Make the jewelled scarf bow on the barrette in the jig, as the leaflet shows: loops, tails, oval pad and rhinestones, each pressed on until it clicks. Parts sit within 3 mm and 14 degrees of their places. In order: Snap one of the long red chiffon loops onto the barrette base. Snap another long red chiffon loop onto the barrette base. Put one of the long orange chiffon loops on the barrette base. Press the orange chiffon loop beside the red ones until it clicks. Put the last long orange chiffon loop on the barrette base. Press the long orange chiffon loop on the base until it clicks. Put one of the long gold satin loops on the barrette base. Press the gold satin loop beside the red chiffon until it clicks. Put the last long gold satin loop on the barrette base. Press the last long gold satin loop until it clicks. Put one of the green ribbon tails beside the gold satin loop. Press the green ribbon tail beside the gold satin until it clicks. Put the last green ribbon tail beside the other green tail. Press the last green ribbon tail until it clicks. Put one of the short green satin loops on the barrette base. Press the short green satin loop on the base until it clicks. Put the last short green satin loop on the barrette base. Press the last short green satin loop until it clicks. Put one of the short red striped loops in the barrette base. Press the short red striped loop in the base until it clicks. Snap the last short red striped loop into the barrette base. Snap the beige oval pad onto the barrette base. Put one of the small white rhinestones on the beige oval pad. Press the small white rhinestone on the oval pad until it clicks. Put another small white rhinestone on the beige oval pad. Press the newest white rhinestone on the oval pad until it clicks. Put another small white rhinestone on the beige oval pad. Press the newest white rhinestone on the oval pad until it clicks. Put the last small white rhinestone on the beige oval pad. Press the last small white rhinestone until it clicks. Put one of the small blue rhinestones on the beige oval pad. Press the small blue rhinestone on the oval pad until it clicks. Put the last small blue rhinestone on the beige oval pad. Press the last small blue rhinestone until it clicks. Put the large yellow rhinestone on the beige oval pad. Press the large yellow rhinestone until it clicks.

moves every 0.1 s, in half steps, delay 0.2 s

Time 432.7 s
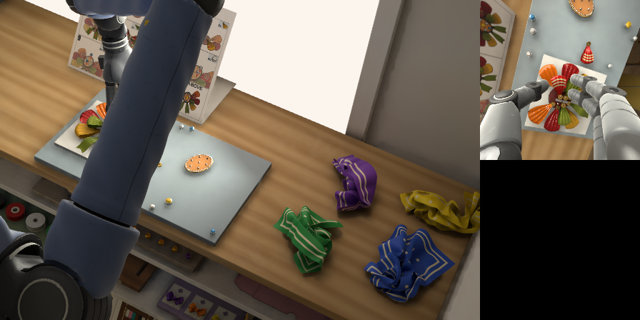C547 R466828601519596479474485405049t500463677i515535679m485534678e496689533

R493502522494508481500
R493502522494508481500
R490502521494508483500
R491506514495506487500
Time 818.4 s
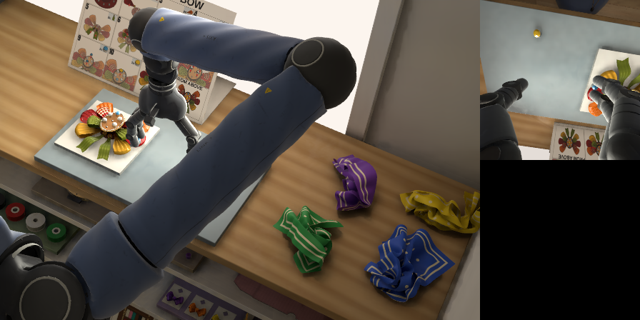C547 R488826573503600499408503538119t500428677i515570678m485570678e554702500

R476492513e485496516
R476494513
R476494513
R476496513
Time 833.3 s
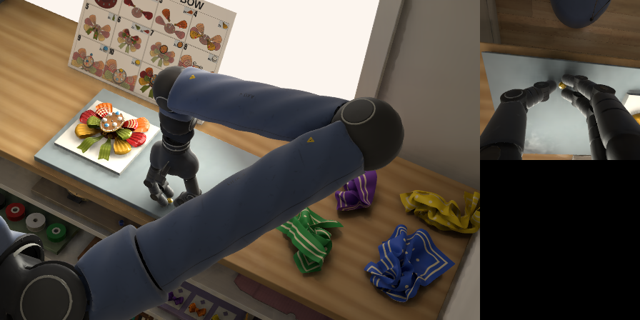C547 R495840544496600502409496542005t500483677i515511678m485512678e574714478

Rt500506500
Rt500503498i500498499m500499499
Rt500506497i500496498m500498498
hold
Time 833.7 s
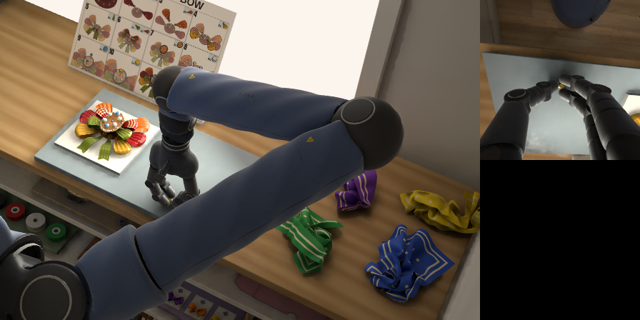C547 R495840544496600502409496542000t500486678i515507678m485509678e574714478

Rt500506498i500496499m500496499
hold
hold
hold
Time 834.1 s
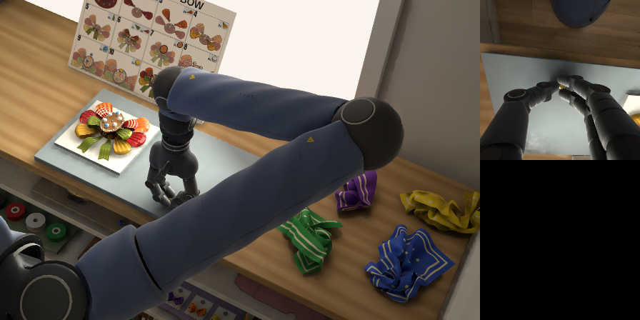C547 R495840545496600502409496542000t500487677i515504677m485508678e574714478

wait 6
R496496501
hold
R498494500m500497499
hold
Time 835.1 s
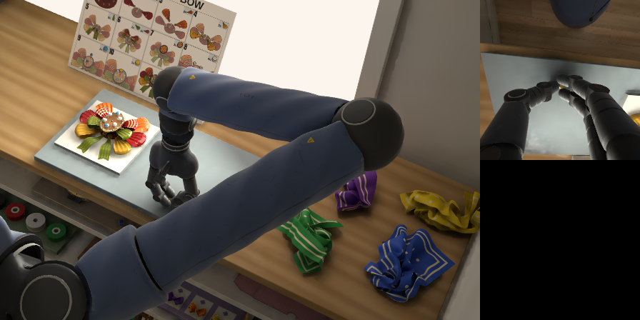C547 R495840545496600502409495542000t500488676i515503677m485507678e574714478

Ri500500499
R496496499t500503499
Rm500498500
Ri500499500
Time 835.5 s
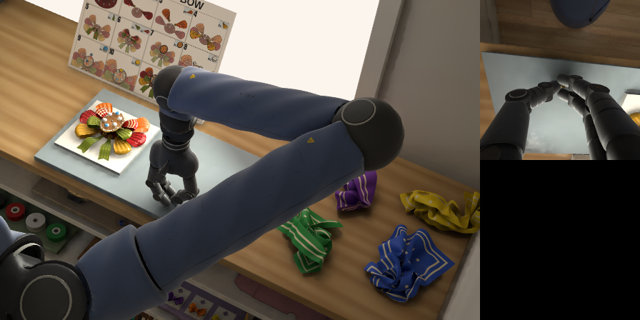C547 R495840545496600502409495542000t500490676i515504677m485506677e574714478

hold
Rm500499499
Rt500503499m500499499
Ri500498499
R498492500
R498486500
R498482498
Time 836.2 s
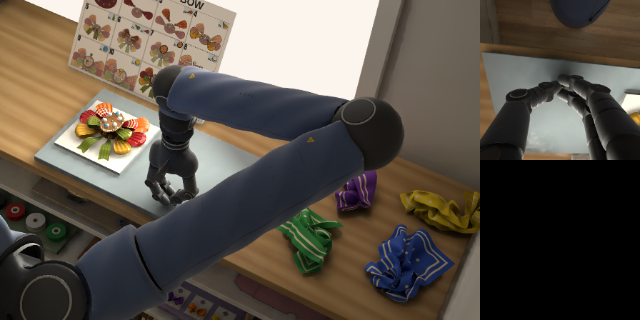C547 R495839545496600502409495542000t500491676i515504677m485505677e574713478

R498482498
hold
R496496499
R496498499
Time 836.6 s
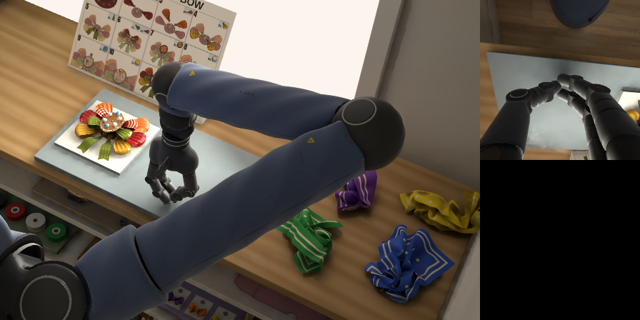C547 R495836545496600502409495542000t500491676i515504677m485505677e574712476

hold
Rt500501499i500499500m500499500
R498496500500496500500t500484505i500518505m500518505
R498496502500490500500t500452507i500543507m500542507
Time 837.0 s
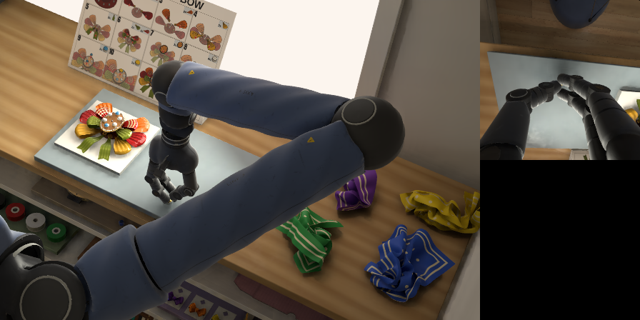C547 R494836545496600502409495542000t500491676i515504677m485505677e574712477

R497494507502480500500t500431502i500565503m500564503
R496494509502472500500t500445498i500563497m500561497
R497494513500468498500t500466494i500542494m500542494e491492506
R495494513500464498500t500484496m500521495
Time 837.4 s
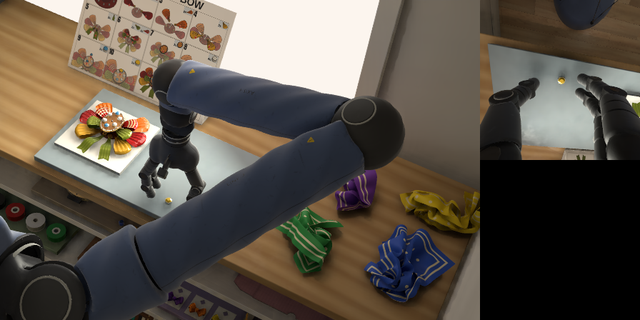C547 R494835546495600502404495529113t500429681i515564683m485564683e574712477

R495492513502462498500t500492497i500507497
R497490513502462498500
R499492513502464500500
R497494515502464500500t500501500e495494507
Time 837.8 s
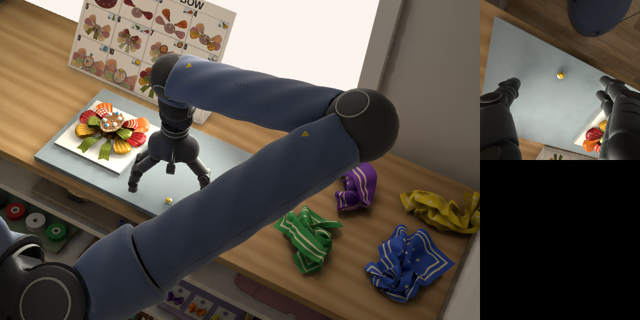C547 R494834549496600501400496501148t500413677i515584678m485584678e571710479

R497494513502462498500t500501500
R495492513502462498500
R497494513500464498500
R497496513500464498500
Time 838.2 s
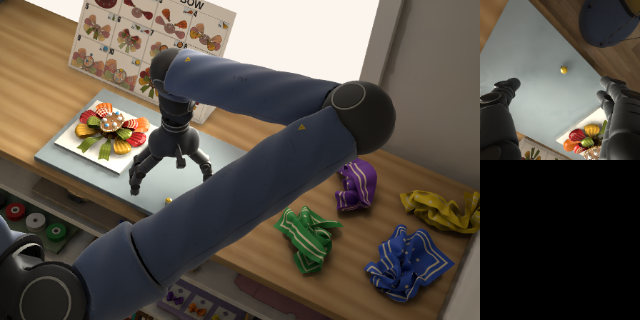C547 R494834552497600501404497473147t500414676i515584678m485584678e569708482

R497496513502462498500e491494506
R497496513502462500500
R497496513502464500500
R497498513502464498500
